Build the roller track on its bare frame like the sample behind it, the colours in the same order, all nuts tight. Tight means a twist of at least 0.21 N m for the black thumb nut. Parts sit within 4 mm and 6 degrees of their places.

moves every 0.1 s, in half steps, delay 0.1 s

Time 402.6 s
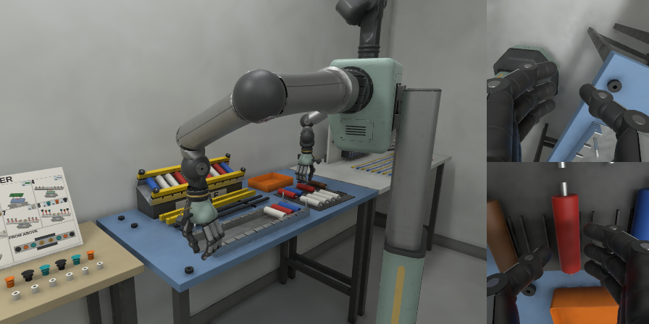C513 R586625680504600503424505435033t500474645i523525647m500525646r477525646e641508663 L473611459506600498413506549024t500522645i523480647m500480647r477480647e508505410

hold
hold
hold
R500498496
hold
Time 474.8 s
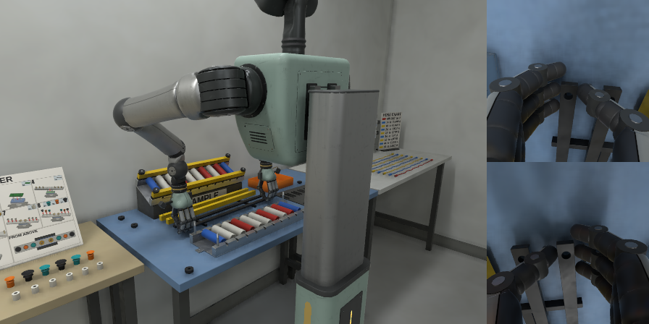C513 R531637642505600496572493431017t500480645i523510647m500515647r477515647e576516615 L442636551504600496428506569017t500519645i523490647m500485647r477485647e418522497

R500498498i500495500 Li500505500
Rt500501500i500499500m500499500r500499500 Lt500497499i500501499m500502499r500502499
Rt500506499i500498499m500496499r500496499 Lt500493497i500502498m500505498r500505498
Rt500510497i500497498m500494498r500494498 Lt500488496i500503498m500507498r500507498
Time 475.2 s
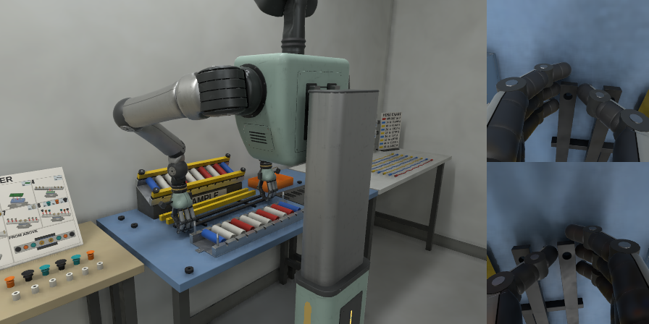C513 R531637642505600496572493431016t500481645i523507647m500515647r477515647e576516615 L442637551504600496428506569015t500518645i523494646m500485647r477485647e418522497

Rt500512495i500495497m500493497r500493497 Lt500488495i500504498m500507497r500508497
Rr500493497 Lt500489496m500507498
Rt500511496i500497499m500492497r500491497 Lm500508497
R502496496
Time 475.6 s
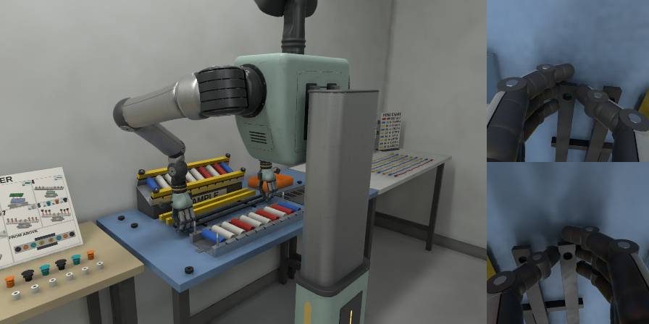C513 R531637642505600496572493431013t500484644i523502644m500514647r477514647e576516615 L442637551504600496428506569013t500516644i523498644m500485647r477485647e418522497

hold
hold
hold
R500480498 L502480496
R500460500 L502460496
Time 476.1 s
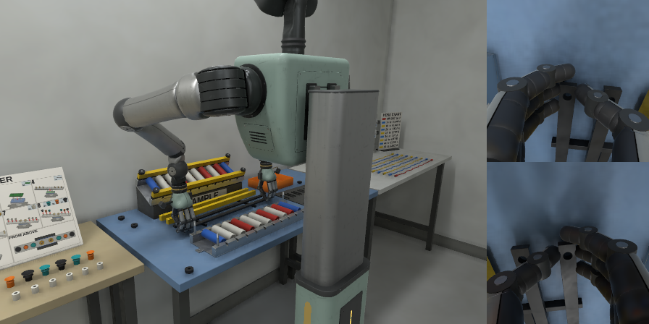C513 R531636642505600495572493431013t500483644i523502644m500514647r477514647e576515615 L442636551504600496428506570013t500516644i523498644m500485647r477485647e418521497

R502432498 L502434496
R507416493 L503418494500500500500
R516418476500502500500 L512420481
R529436457 L524438463500502500500
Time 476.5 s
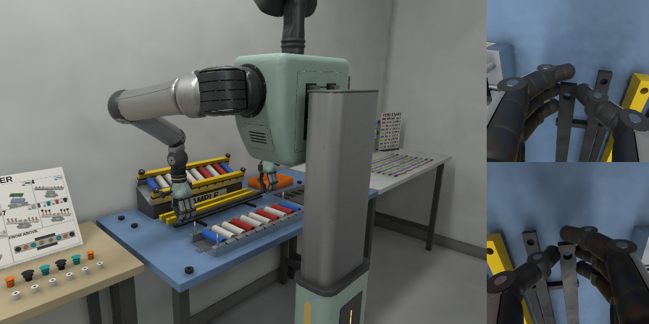C513 R532622642505600496572494431013t500483644i523501644m500514647r477514647e584507615 L443622551504600497429505570013t500516644i523498644m500485647r477485647e414512493

R540464441500504500500 L533462450
R549486430e559492488 L538484442500502500500e488492481
R550500426498504500500e555498484 L540500439500504500500e490500483
R548502428498504500500 L540504441e492506485
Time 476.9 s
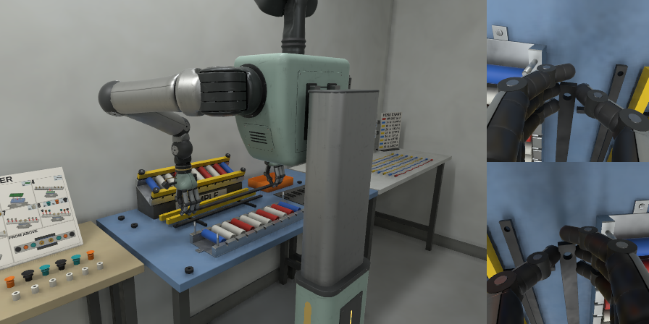C513 R541616629505600496571494429013t500483644i523501644m500514647r477514647e599504612 L450615540503600497430505571013t500516644i523498644m500485647r477485647e411510488

R538506444500504500500 L531510452498502498500e495512489
R526508461 L521512470e500510498
R512506481 L510508485
R501502494
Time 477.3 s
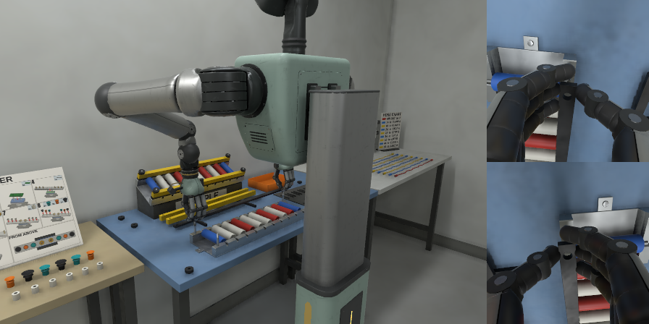C513 R549617619504600496569494428013t500483644i523501644m500514647r477514647e606505610 L456618532504600496431506572013t500516644i523498644m500485647r477485647e410511487

L500500498
hold
hold
R500498496 L500500498
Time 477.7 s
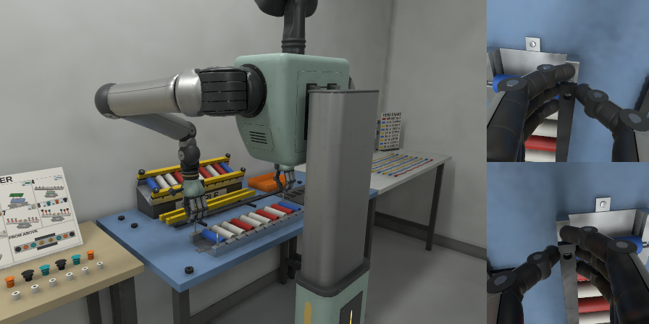C513 R548618619504600496569494428013t500483644i523501644m500514647r477514647e606505610 L456618532504600496431506572013t500516644i523498644m500485647r477485647e410512486

R498502496 L498502498
R498504498 L498502498
R498504498 L498502498
R500504496 L500506498
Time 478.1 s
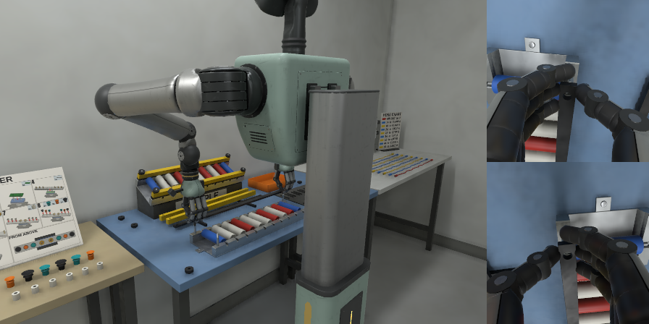C513 R548619619504600496569494428013t500483644i523501644m500514647r477514647e605506610 L456618532504600496431506572013t500516644i523498644m500485647r477485647e410512486

R502506496 L500508496
R502508496 L502508496
R502510498 L500508496
R502510498 L500510496
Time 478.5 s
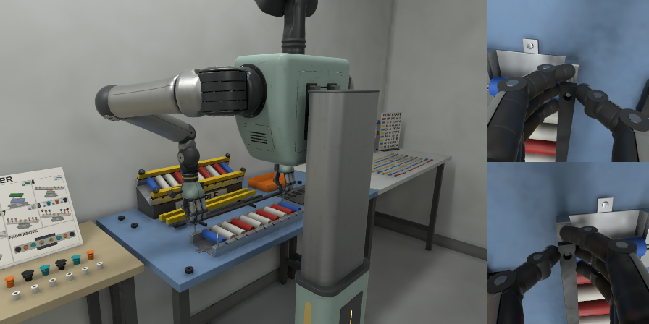C513 R548621619504600495569494428013t500483644i523501644m500514646r477514647e605507610 L456620532504600496431506572013t500516644i523498644m500485647r477485647e410513487

R502508498 L502510496
R502508496e496512500 L502508498
R500508496500502500500e496518500 L502510498
R500508496e490512503 L500510498
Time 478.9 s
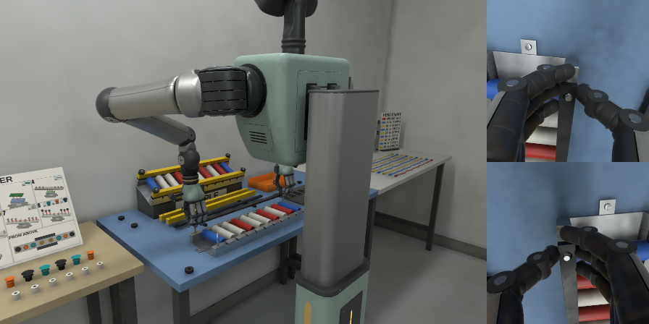C513 R548623619504600495569494428013t500483644i523501644m500514646r477514647e604509610 L456623532504600496431506572013t500516644i523498644m500485646r477485646e411515487

R500508496 L500508496
R500508496 L500508498
R500508496 L500508498
R500508496 L502508498
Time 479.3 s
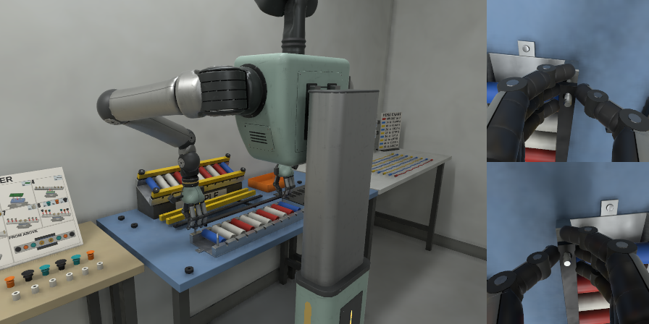C513 R548625619504600495569494428013t500483644i523501644m500514646r477514647e604509610 L456625532504600496431506572013t500516644i523498644m500485646r477485646e411516487

R502508496 L502508498
R502510496 L502510498
R502510496 L500510498
R500508496 L500510498
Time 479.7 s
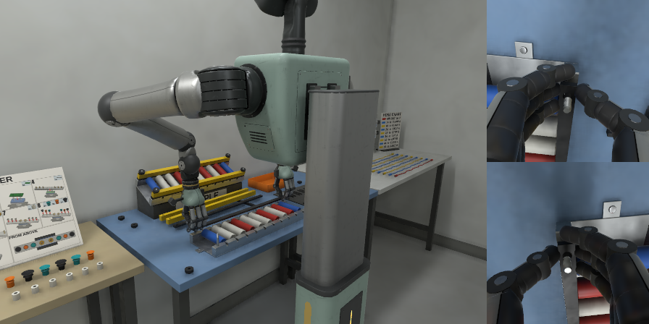C513 R548628619504600495569494428013t500483644i523501644m500514646r477514647e603511611 L456627532504600496431506572013t500516644i523498644m500485646r477485646e412518487

R500498496t500508497m500494498r500493498 L500498496t500493498m500507498r500506498
Rt500503499m500498500r500498500 Lt500498499m500502499r500502499
Rt500499500m500501500r500501500 L500494498t500500499m500499500r500499500
Ri500501500 Lt500501500i500499500
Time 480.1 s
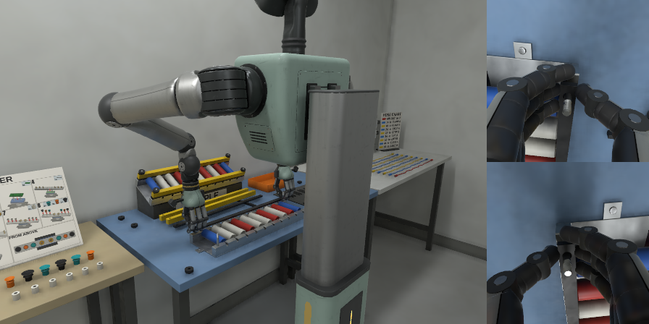C513 R548628619504600495569493428014t500482645i523501644m500514647r477514647e603511611 L456628532504600496431506572014t500517644i523498644m500485647r477485647e412518487

R500498496i500502500m500501500r500502500 Li500498500m500499500r500499500
Rt500499500m500501500 Lt500501500m500499500r500499500
Rt500497499i500504500m500503499r500504500 Lt500503500i500496500m500497500r500497500
Rt500495500i500509501m500505500r500507500 Lt500504500i500496501m500496500r500496500
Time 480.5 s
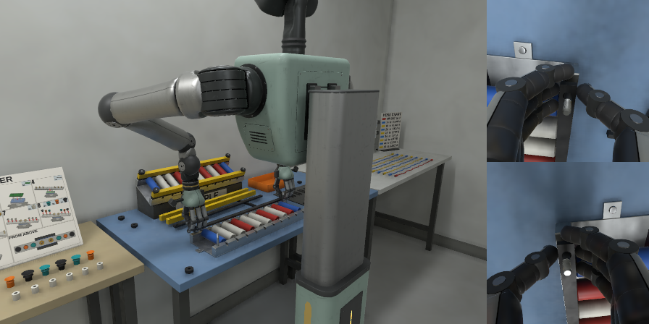C513 R548628619504600495569493428017t500480645i523503644m500515647r477515646e603511611 L456627532504600496431506572017t500518644i523496644m500483647r477483647e412518487

Rt500495500i500513502r500508500 Li500491502r500497500
Rt500498500i500514502r500507500 Li500487502
Ri500502502m500499500r500502500 Lt500500501i500497502m500502500r500502500
R500500498t500504500m500495500r500496500 L500502498t500496501i500502501m500505500r500505500
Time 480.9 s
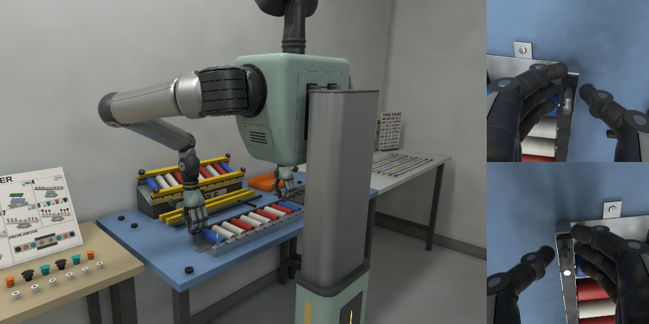C513 R548628619504600495569493428025t500477644i523516646m500520647r477522646e603511611 L456627532504600496431506572024t500522644i523486646m500480647r477480647e412518487

R500502498t500499500i500504500m500501500r500501500 L500506498t500500501i500494501m500499500r500499500
R500504498t500501501i500506500r500498501 L502508498t500501500m500498500
R500506498 L500508498i500492500
L500506498
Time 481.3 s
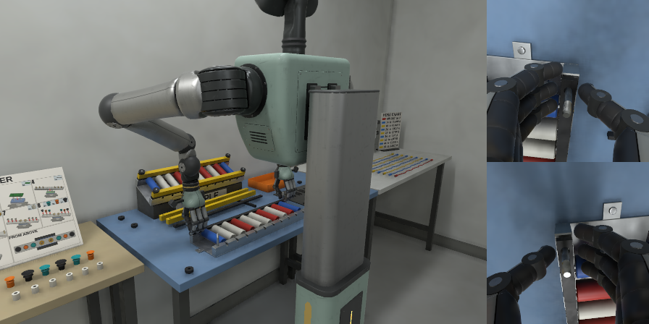C513 R549629619505600495569493428024t500477645i523518646m500519647r477521646e603511611 L456629532504600496431506572023t500521645i523482647m500480647r477481646e412519488

hold
R495502494 L502500500502500500500
R495500494 Lr500498501
R493478495 L502480500
